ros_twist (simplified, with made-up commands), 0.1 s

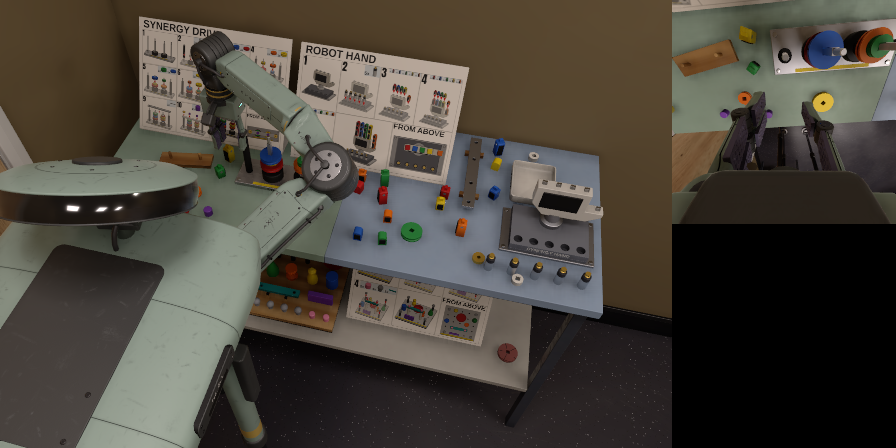R 663 76 177, 0 0 -100, -8 -100 0, 46. Base. Camera -271 -419 1175, 60 15 -79, 25 -97 0

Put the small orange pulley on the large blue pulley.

twist: {linear: {x: -0.075, y: 0.194, z: -0.132}, angular: {x: 0.00, y: 0.00, z: 0.00}}
gripper: {position: 0.046}
cmd_vel: {linear: {x: 0.000, y: 0.000}, angular: {z: 0.00}}
